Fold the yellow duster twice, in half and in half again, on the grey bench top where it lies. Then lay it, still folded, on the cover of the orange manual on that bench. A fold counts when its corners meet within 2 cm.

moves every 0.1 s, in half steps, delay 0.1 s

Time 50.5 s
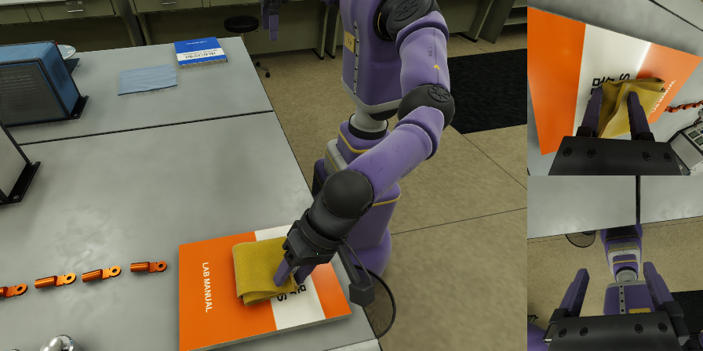C543 R502563437500600500480500598068e503539488 L506618312459590484416456467030e565569360

hold
hold
hold
hold
L506500506497500509500
L506498506495500514500
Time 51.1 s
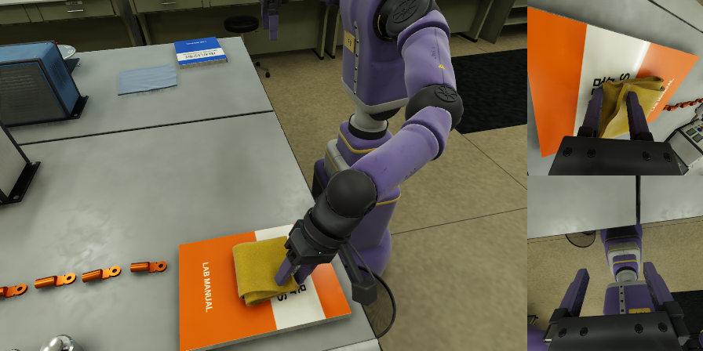C543 R502563437500600500480500598068e503539488 L506618313456588482418453468029e567569360

L507498504493500516500
L506498506495500517500
L506500506495500517500
L506500506493502516500
L506498506492502514500
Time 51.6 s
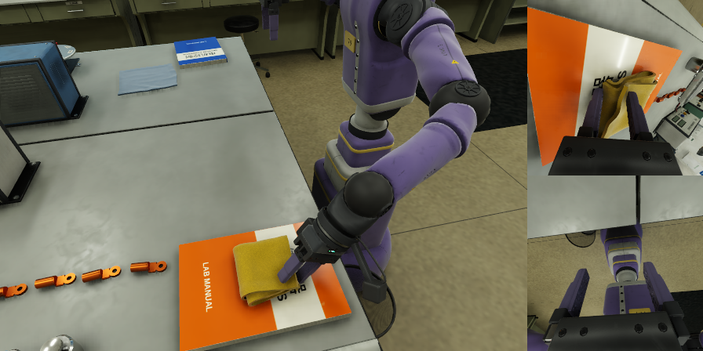C543 R502563437500600500480500598068e503539488 L507617313442579477427438471029e576567358

L506500506495500511500
L506500506499500507500
L506500506500500503500
hold
hold
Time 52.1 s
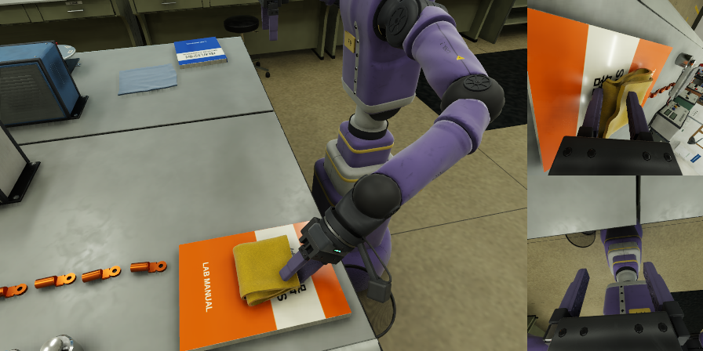C543 R502563437500600500480500598068e503539488 L507617313436573475432431473029e580564358

L502500504499500499505
L500496503499500499509
L499496501
L500498503501500499506
L497498503
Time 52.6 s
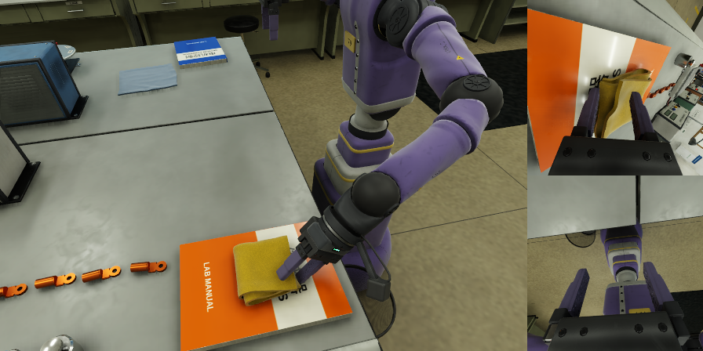C543 R502563437500600500480500598068e503539488 L506616313437573474432432473041e579564358

L499498504500500500505
hold
L502500504
hold
hold
L509484505
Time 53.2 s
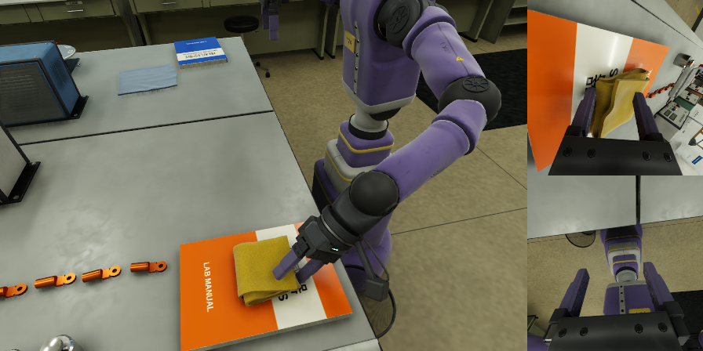C543 R502563437500600500480500598068e503539488 L506615313437573475432432473046e579565358

L516468510501500501505
L520458514
L520458514500502497500
L517462514503506489500
L516464515507510481500
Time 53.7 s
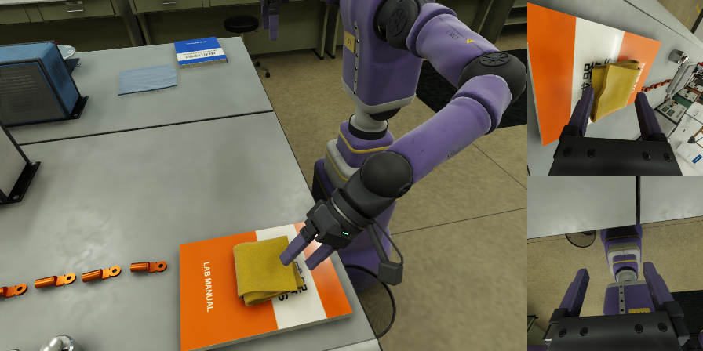C543 R502563437500600500480500598068e503539488 L509607315438575476430434474051e583555357

L517458519508512474500
L519454521508512472500
L522452521508512472500
L522456521509512473500
L517464517508510477500
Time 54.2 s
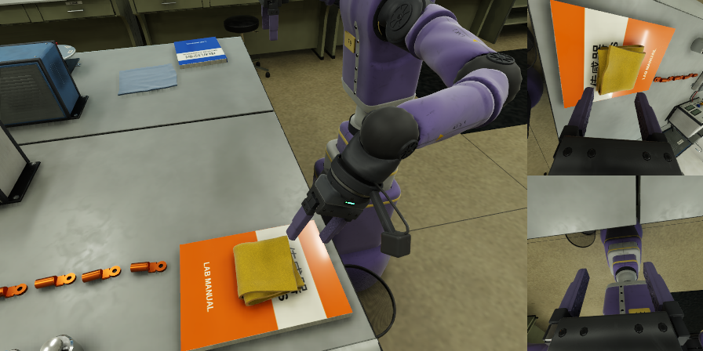C543 R502563437500600500480500598068e503539488 L513595319456589488414455478051e581556357

L512474514504506484500
L509486511503504491500
hold
hold
hold
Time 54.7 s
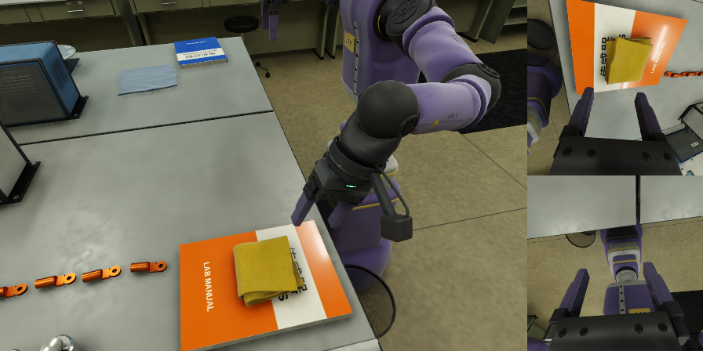C543 R502563437500600500480500598068e503539488 L515591320465593493409464481051e576559357

L500508500493500493480
L496520496486500486500
L490528493478500482500
L490532490474502478500
L488532489474502475500
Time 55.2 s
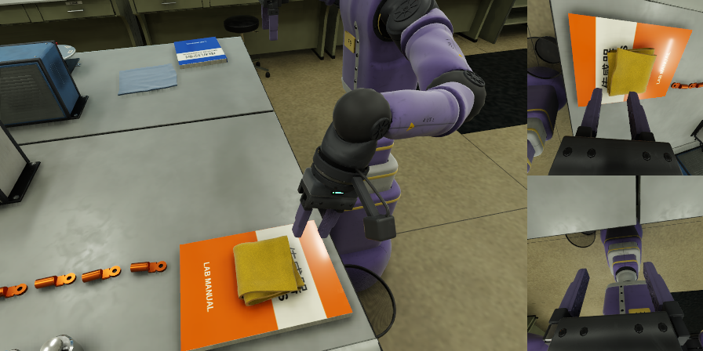C543 R502563437500600500480500598068e503539488 L513596318476595482405473485031e572562358

L488532489474502475500
L488530489473502477500
L490528488473502477500
L493524490477502478500
L494522494480502481500
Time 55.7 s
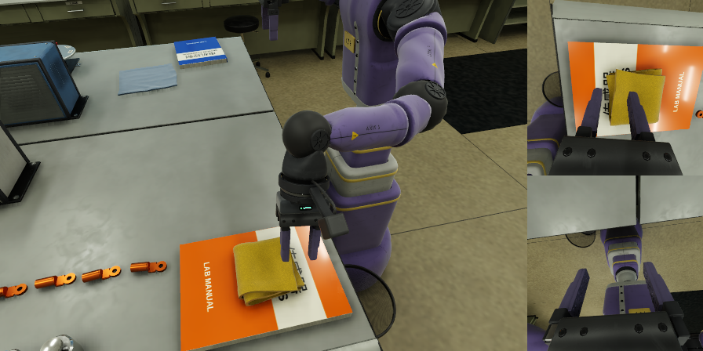C543 R502563437500600500480500598068e503539488 L509605314497591459401493491031e561567361

L494524497486500489500
L493528499493500496500
L493530502
L496530504499500499500
L500520503
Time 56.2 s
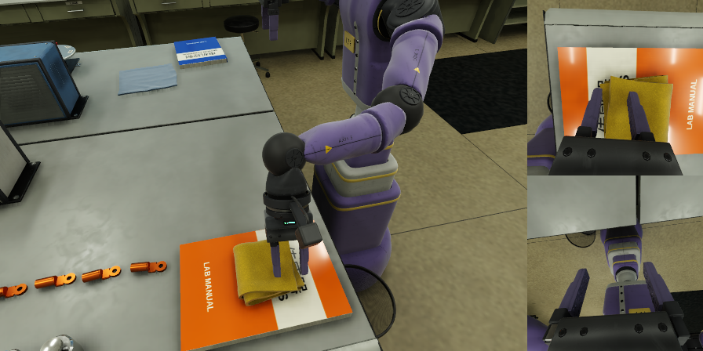C543 R502563437500600500480500598068e503539488 L507613312504588452400500492031e554570364

L502510504
hold
hold
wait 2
L502498504500500500495
L499500504500500500491
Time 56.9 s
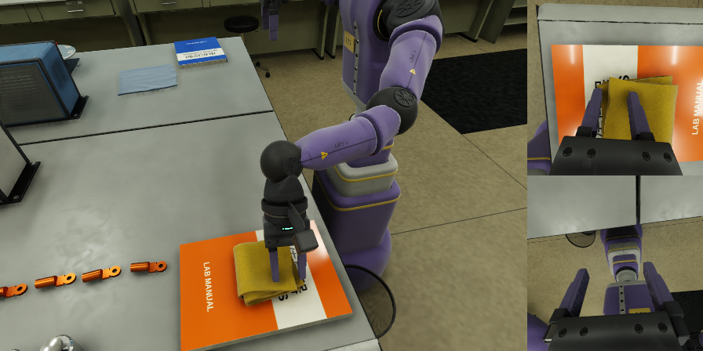C543 R502563437500600500480500598068e503539488 L506616312505587451400501492031e553571365

L499500504
L499498504499500501490
L499496504
L499496504500500500504
hold
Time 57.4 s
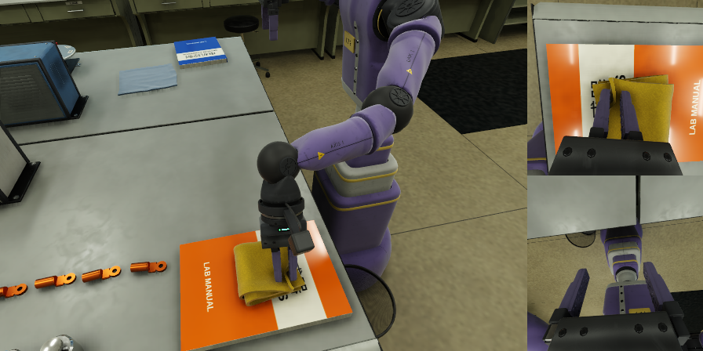C543 R502563437500600500480500598068e503539488 L505616312504587451400500492013e551571366

hold
hold
hold
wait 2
L503498506500500500492
L502498504500500500492
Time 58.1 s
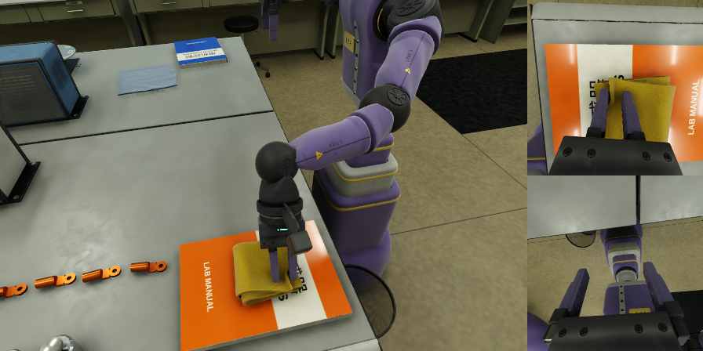C543 R502563437500600500480500598068e503539488 L504616312504587451400500491017e550571366

L502496504500500500492
hold
L503496506500500500495
hold
L504496504
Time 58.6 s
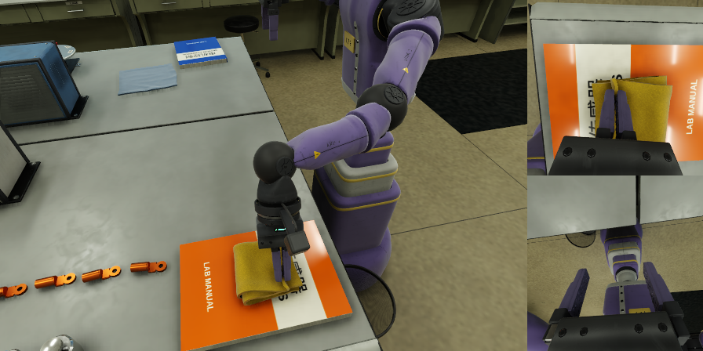C543 R502563437500600500480500598068e503539488 L504616312505587452400501492003e549571367

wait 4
L506496506
hold
hold
hold
L507484507499504507500
L509472508497506511500
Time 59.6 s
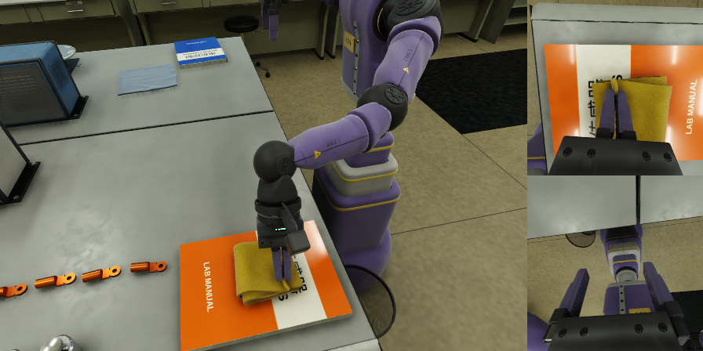C543 R502563437500600500480500598068e503539488 L504615312505587452400501492003e549570366

L512472508499508513500
L513480510500508517500e541492481
L513494510500510520500e552492483
L514504511499512521500
L512506508498510520500
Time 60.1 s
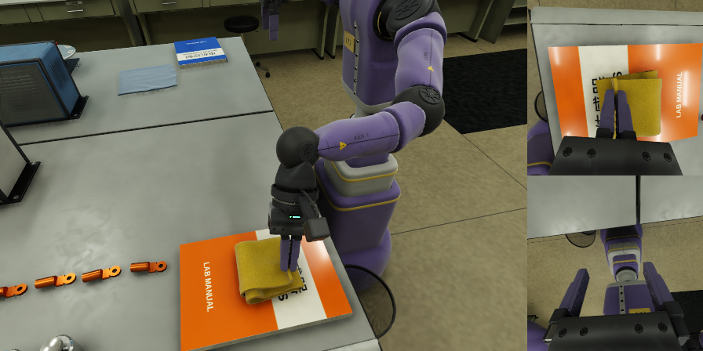C543 R502563437500600500480500598068e503539488 L506611314489586451401487499002e563569361

L507506507499508516500
L503504506
L502500504500502503500
L503498503
hold
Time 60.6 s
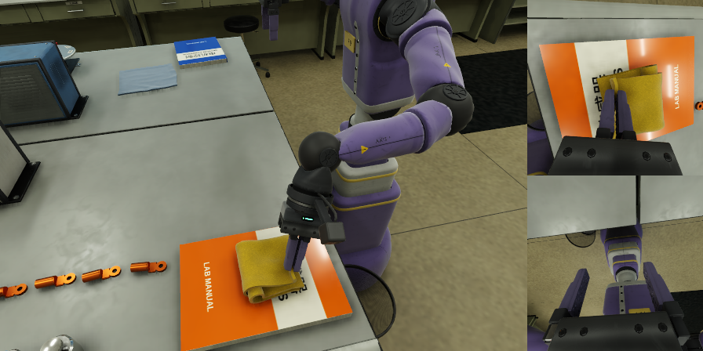C543 R502563437500600500480500598068e503539488 L507612315477584451403476505002e571568359

hold
hold
hold
L500498503
hold
hold
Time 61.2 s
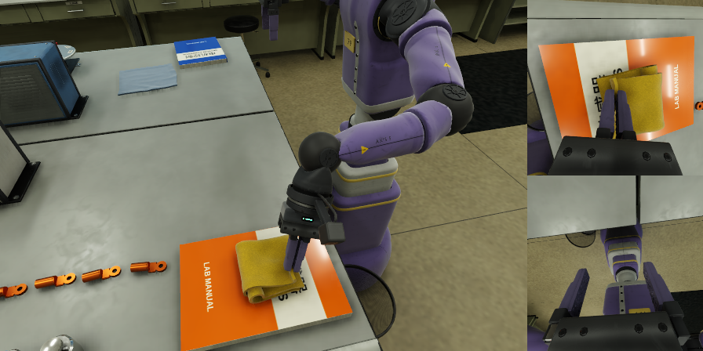C543 R502563437500600500480500598068e503539488 L507612314477584451403476505002e571568359

hold
L500496500
L497496500
L496498502
L499498501500500500514
L506496503500500500510
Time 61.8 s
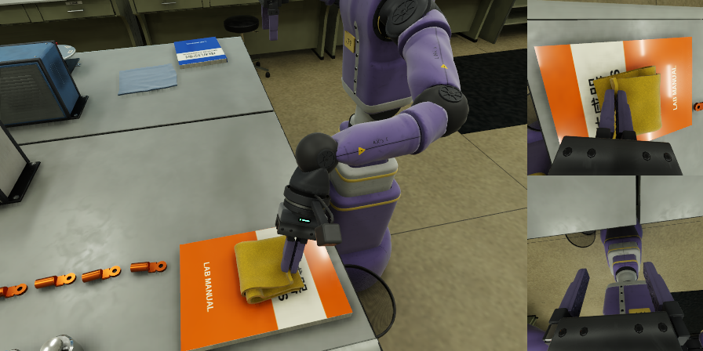C543 R502563437500600500480500598068e503539488 L506612314477584451403476505002e569568359

L511494503500500500523
L514494503
L516492504
L513478507
L512462508501500501526
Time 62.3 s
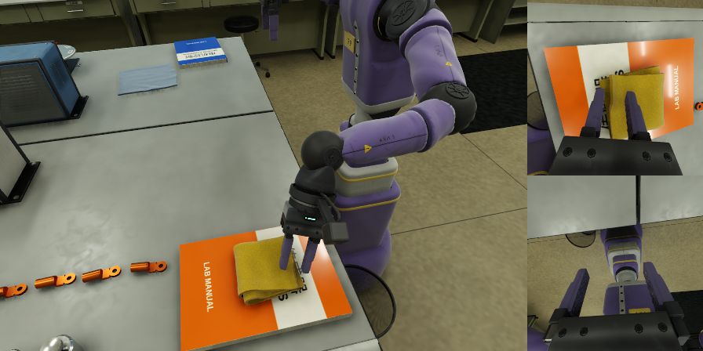C543 R502563437500600500480500598068e503539488 L508611314477584451403477505025e571567359

L513460510506500503500
L513466510510498504500
L513470512519496507500
L514468514530494509500
L516466515534492511500
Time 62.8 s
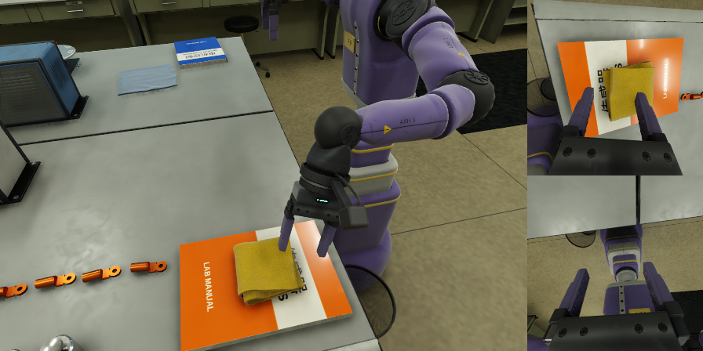C543 R502563437500600500480500598068e503539488 L511601316474588461404472500051e575562358

L516464515534492511500
L516464515531494511500
L516466518530494509500
L513472515526494508500
L512480511519496507500
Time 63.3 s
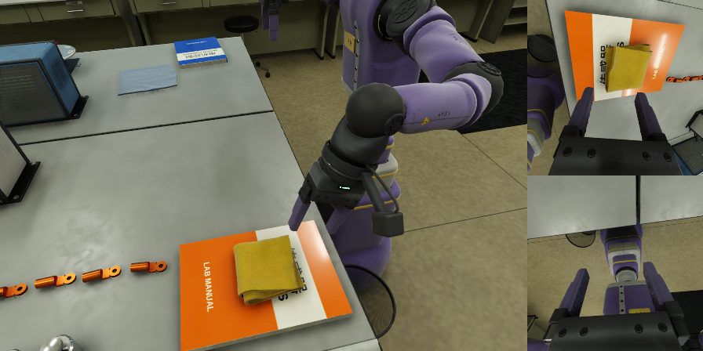C543 R502563437500600500480500598068e503539488 L514592320467593487408465484051e576559357

L507490507509498503500
hold
hold
L504498504500500500500
hold
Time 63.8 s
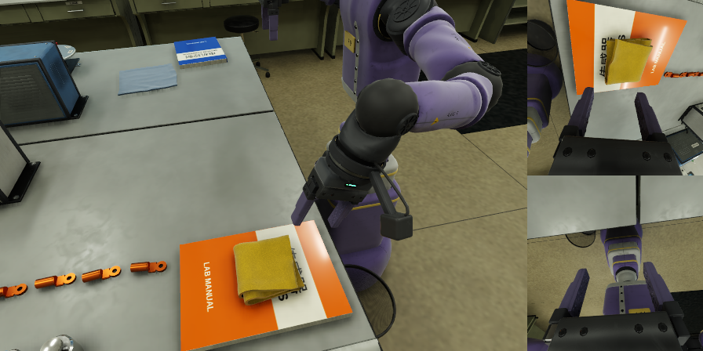C543 R502563437500600500480500598068e503539488 L515590320465594493408465481051e576558357

hold
hold
hold
hold
hold
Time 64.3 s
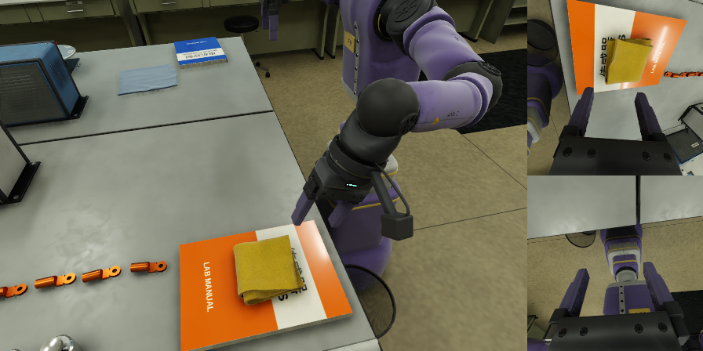C543 R502563437500600500480500598068e503539488 L515590320465594493408465481051e576558357

hold
hold
